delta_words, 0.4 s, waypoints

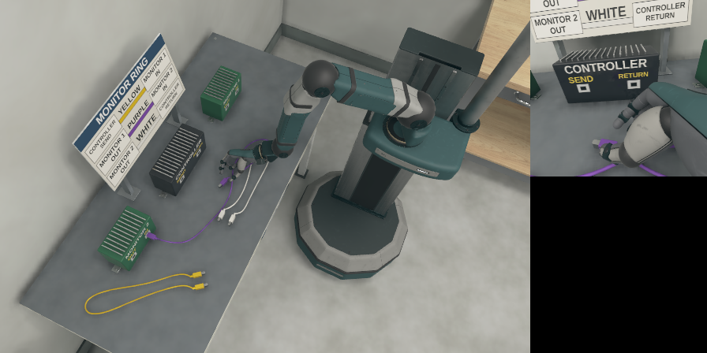R -88 1411 730, -49 68 -54, -74 0 67, 15, tips 15 25 125, 15 68 125, 7 43 74. Base. Camera 1454, 3 89 46, 100 -3 0

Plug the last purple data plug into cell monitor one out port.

R left 6 down 31 near 5 tipaway 0 close 1t500500500i500500500m500500500 B500500500
